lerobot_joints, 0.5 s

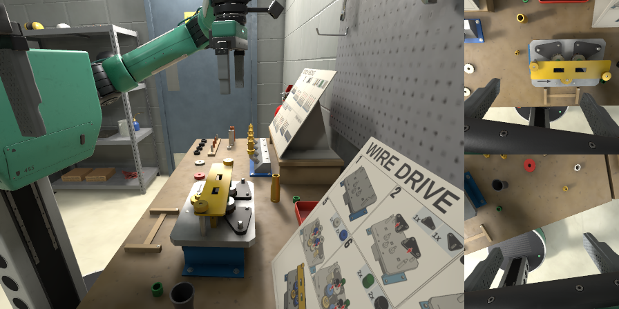R joints 139 60 -117 110 117 -98 46, 490 -337 335, 0 0 -100, 0 -100 0, 110. L joints 117 28 -95 90 -67 97 -117, 583 97 335, 0 0 -100, 0 -100 0, 110. Torso joints 569. Base. Camera 730 -436 379, -26 90 -36, 96 27 -4
{"right_j1.pos": 139.1, "right_j2.pos": 59.8, "right_j3.pos": -117.1, "right_j4.pos": 110.0, "right_j5.pos": 117.2, "right_j6.pos": -97.7, "right_j7.pos": 46.3, "right_grip.pos": 100, "left_j1.pos": 116.6, "left_j2.pos": 27.7, "left_j3.pos": -94.8, "left_j4.pos": 90.4, "left_j5.pos": -66.5, "left_j6.pos": 97.4, "left_j7.pos": -116.7, "left_grip.pos": 100, "t1.pos": 569.2, "forward.pos": 0.0, "left.pos": 0.0, "turn_left.pos": 0.0}

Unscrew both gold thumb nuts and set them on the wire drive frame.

{"right_j1.pos": 139.3, "right_j2.pos": 59.6, "right_j3.pos": -116.9, "right_j4.pos": 110.4, "right_j5.pos": 117.4, "right_j6.pos": -97.8, "right_j7.pos": 46.8, "right_grip.pos": 100, "left_j1.pos": 116.7, "left_j2.pos": 28.3, "left_j3.pos": -94.7, "left_j4.pos": 91.0, "left_j5.pos": -66.5, "left_j6.pos": 97.3, "left_j7.pos": -116.6, "left_grip.pos": 100, "t1.pos": 569.2, "forward.pos": 40.5, "left.pos": -47.4, "turn_left.pos": -0.5}
